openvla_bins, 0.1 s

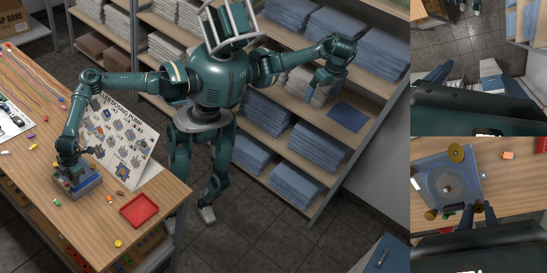R -522 173 1444, -13 68 72, 75 54 -38, 24. L 428 -148 1343, -13 68 72, 91 -21 36, 110. Base. Camera 2206, 12 -68 -72

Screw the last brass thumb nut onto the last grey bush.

128 128 128 128 128 128 31 128 128 128 128 128 128 255 128 128 128
